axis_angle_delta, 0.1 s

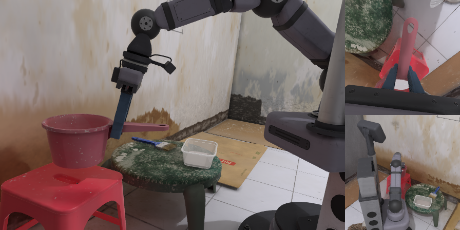R 178 573 367, 6 20 -98, -97 25 -1, 29. Camera -481 641 563, 93 -30 -21, -29 -95 9

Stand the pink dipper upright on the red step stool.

position: 0.0 1.8 -1.6; rotation: 0.48 -0.07 0.88 3.0; gripper: 0.0
